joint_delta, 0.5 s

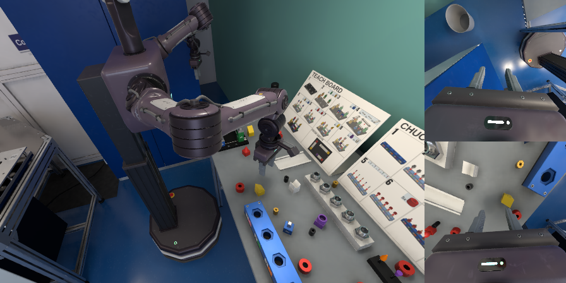R joints 125 66 -135 111 -73 8 8, 426 -345 118, 0 1 -100, -84 -54 0, 46. L joints 114 4 107 108 65 18 -48, 322 532 143, -1 0 -100, -43 -90 0, 46. Torso joints 793. Base. Camera 180 -795 707, 10 74 -66, 97 -22 -11

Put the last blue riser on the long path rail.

R471608520357461472187500 L502498497501502503500500 T497 B500500500
